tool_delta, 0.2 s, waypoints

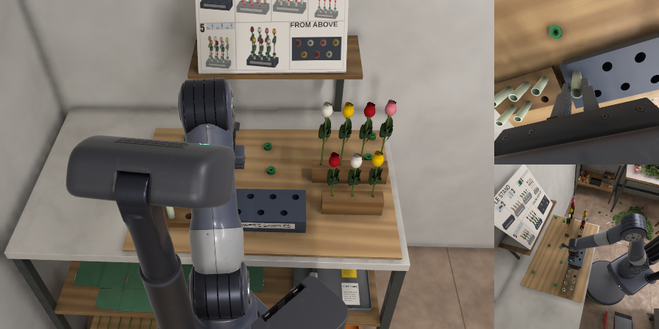R -110 1092 991, 0 100 0, 100 0 -6, 19. Base. Camera 2014, -3 72 69, 100 5 0

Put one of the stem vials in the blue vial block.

R500501503500500500494
